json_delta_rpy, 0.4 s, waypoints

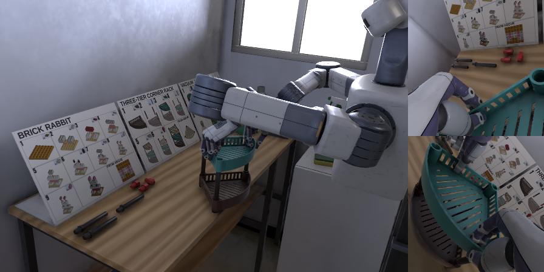R 429 -112 176, 4 -2 -100, 86 51 2, 0, tips 15 39 124, 24 52 125, 7 52 125, -10 43 56, -22 42 51. L 507 68 176, 4 -2 -100, -70 -71 -1, 0, tips 16 -40 124, 24 -52 126, 8 -52 124, -10 -43 56, -22 -42 51. Camera 32 1022 659, 44 -82 -36, -87 -49 6

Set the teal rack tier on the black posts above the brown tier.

{"right": {"position": {"x": 0.1, "y": -0.1, "z": -4.4}, "thumb": {"thumb_x": 3.0, "thumb_y": 32.9, "thumb_z": -17.0}, "index": {"index_x": -3.2, "index_y": -12.5, "index_z": -6.1}, "middle": {"middle_x": -3.0, "middle_y": -19.0, "middle_z": -13.0}, "ring": {"ring_x": -0.2, "ring_y": -0.6, "ring_z": -0.2}, "little": {"little_x": 0.7, "little_y": 0.1, "little_z": 0.7}}, "left": {"position": {"x": -0.3, "y": 0.0, "z": -4.2}, "rotation": {"roll": -0.1, "pitch": 0.0, "yaw": -0.1}, "thumb": {"thumb_x": 6.1, "thumb_y": -35.1, "thumb_z": -19.0}, "index": {"index_x": -5.5, "index_y": 21.0, "index_z": -10.8}, "middle": {"middle_x": -3.6, "middle_y": 13.1, "middle_z": -7.7}, "ring": {"ring_x": -0.3, "ring_y": 0.6, "ring_z": 0.3}, "little": {"little_x": 0.4, "little_y": 0.0, "little_z": 0.0}}}
